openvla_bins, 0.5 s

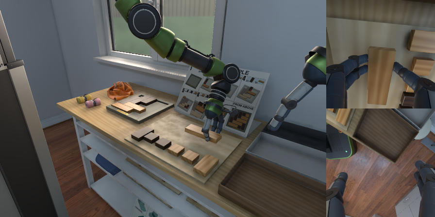R 298 32 393, 1 91 42, 100 2 -6, 126, tips 0 -75 146, 12 74 147, -12 74 147. L 190 102 776, 2 91 43, -66 33 -68, 42, tips 0 30 145, 12 -29 146, -12 -29 146. Base. Camera 1269, -1 -91 -42

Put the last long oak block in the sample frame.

128 128 128 128 128 128 255 128 128 128 128 128 128 128 128 128 128 128 129 128 128 128 54 128 128 128 128 128 128 128 128 128 128 128 128
